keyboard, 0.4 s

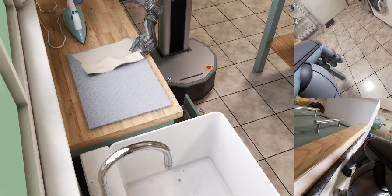R -85 989 1225, -77 37 -52, 60 18 -78, 14, tips 18 33 148, 18 78 149, 8 52 88, -12 48 78, -25 47 71. L 705 873 1314, 0 100 0, -34 0 94, 114, tips 18 13 147, 25 -124 148, 5 -124 149, -15 -125 145, -33 -123 122. Camera 1879, -2 73 68, 100 3 0

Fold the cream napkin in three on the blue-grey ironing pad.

R> a1 w5
